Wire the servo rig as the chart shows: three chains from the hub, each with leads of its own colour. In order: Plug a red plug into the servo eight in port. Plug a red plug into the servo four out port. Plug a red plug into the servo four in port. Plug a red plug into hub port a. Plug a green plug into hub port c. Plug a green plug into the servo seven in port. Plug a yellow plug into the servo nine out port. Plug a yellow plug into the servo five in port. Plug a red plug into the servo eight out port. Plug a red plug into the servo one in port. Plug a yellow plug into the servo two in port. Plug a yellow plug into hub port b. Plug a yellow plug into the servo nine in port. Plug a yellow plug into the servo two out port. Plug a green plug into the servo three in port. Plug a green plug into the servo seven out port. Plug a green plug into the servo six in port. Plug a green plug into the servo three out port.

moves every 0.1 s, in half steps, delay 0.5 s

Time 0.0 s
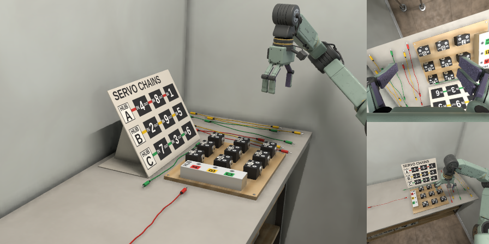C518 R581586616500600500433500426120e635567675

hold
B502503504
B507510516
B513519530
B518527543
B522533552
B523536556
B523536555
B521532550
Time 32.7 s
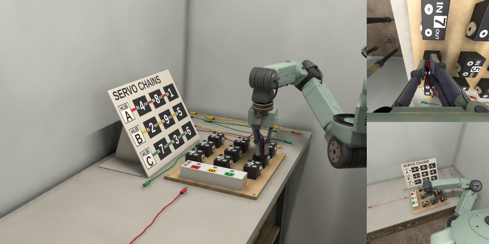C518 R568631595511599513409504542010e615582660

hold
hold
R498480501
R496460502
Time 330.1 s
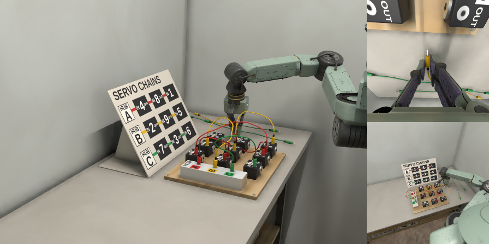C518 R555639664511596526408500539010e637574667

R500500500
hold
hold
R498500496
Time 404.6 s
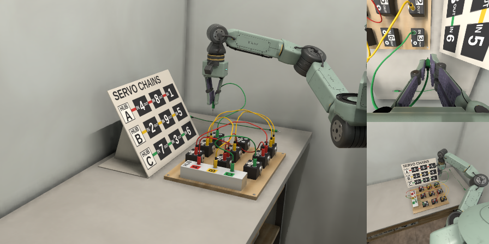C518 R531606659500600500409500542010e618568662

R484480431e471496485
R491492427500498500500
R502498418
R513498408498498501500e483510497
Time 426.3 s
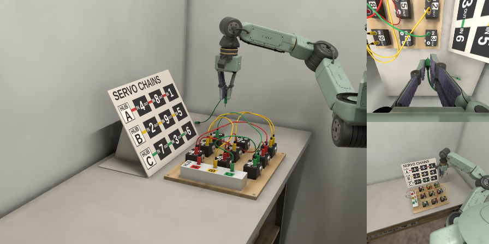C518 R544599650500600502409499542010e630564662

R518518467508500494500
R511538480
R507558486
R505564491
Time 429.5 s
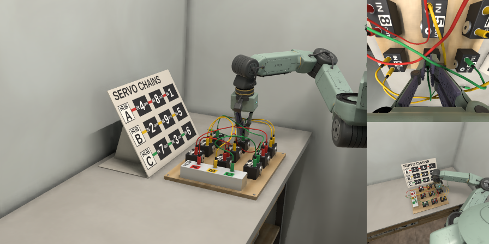C518 R557628629507599515409500542010e630571666

hold
hold
R500510504
R502500504
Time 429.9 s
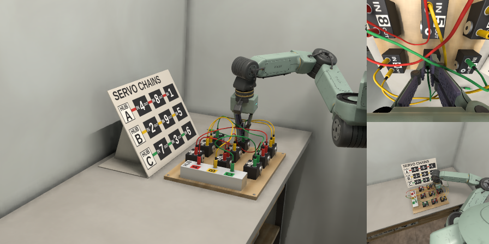C518 R557629628507598516409500542010e629572666

R502498504
hold
R501498502
hold
hold
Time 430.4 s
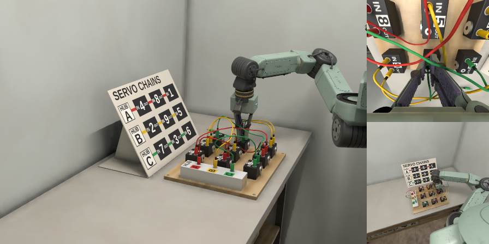C518 R557629629507599515409500542010e629572666

R501500502
R501502502502502499514
R501502502502502499506
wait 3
R503496501
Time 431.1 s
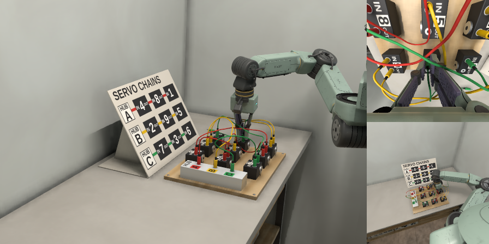C518 R557629629507599515409500542010e630572666

R507494501
R505496502500500500504
hold
hold
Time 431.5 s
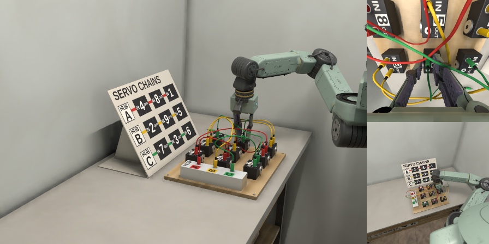C518 R557629629507598516409500542024e630572666

hold
hold
hold
R503484501
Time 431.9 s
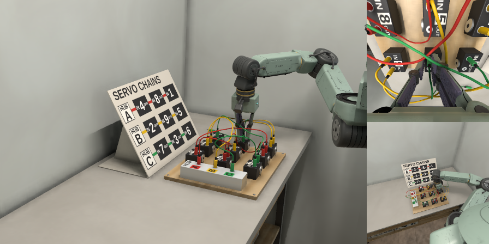C518 R558629629507598516409500542016e631571666

R503466501
R500460500
R498460501
R498458501498498501500
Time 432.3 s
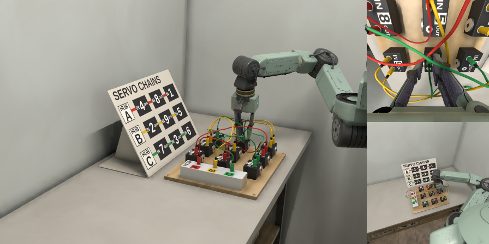C518 R558629629507598516409500542022e631572666

R501454502496500502500
R503450503495500503500
R505448506493500503500
R504454509493504503500
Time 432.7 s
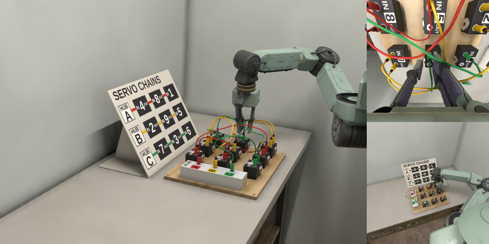C518 R558622629507598516409500542022e631569664

R503462512495510503500
R502468519495518503500
R499470527495526503500
R498474534496530502500
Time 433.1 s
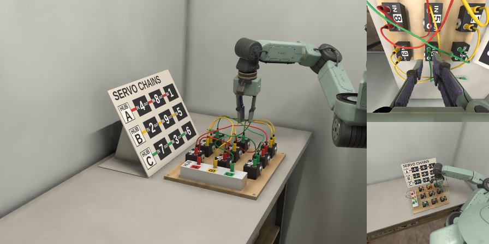C518 R558613630506599513409500542022e633567664

R497480537496532502500
R494486540497534503500
R493494543499534503500e504510505
R492500545499536503500e497524512
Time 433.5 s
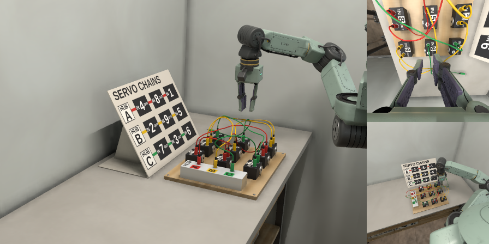C518 R559604632504600508413500549022e636566663

R490506546499536503500
R492506545499536503500
R493506547501538502500
R489508549501538502500
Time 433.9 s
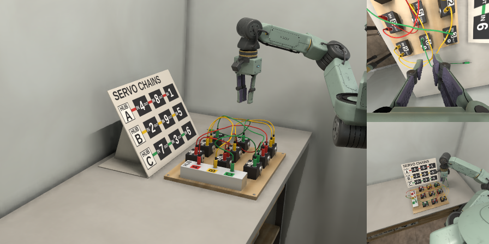C518 R558599641503600504429500570022e639565662

R488512550499538503500
R488512550499538503500
R488514550501538502500
R485516549501536502500
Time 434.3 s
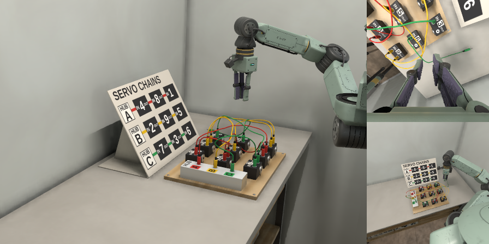C518 R556599650503600502448500585022e639567663

R483516550501536502500
R482516548501536502500
R479518545502536504500
R473524546501534502500
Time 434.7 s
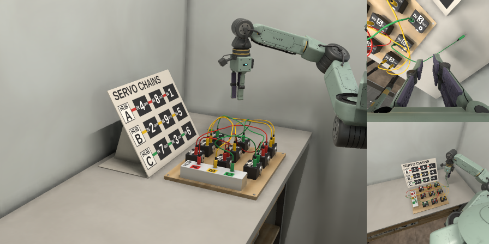C518 R554602663502600500479500598022e639567663

R467530548500532500500
R463536550501530502500
R463538550501530502500
R466540546501528502500
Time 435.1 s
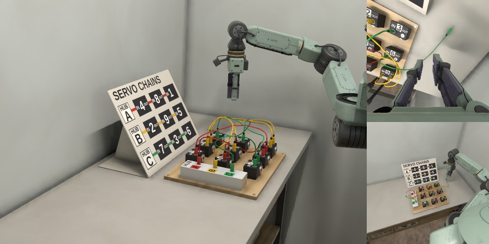C518 R550606673501600500506500600022e636567664

R468542541503526501500
R474542534502524499500
R478540528500524500500
R482538519501522502500
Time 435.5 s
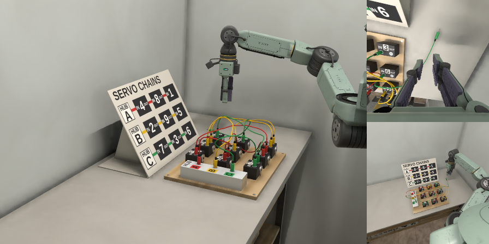C518 R543612683500600499528501596022e630570665

R488536512503520501500
R494536507503514501500
R497538503501508502500
R500538500
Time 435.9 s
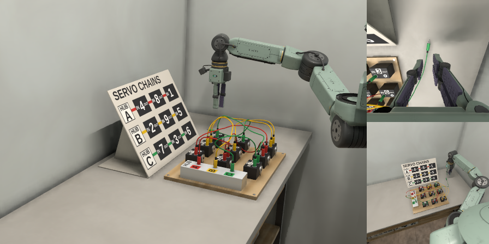C518 R537620692500600499547500588022e622574666

R500536500
R500524500
R500508500500500500500
hold
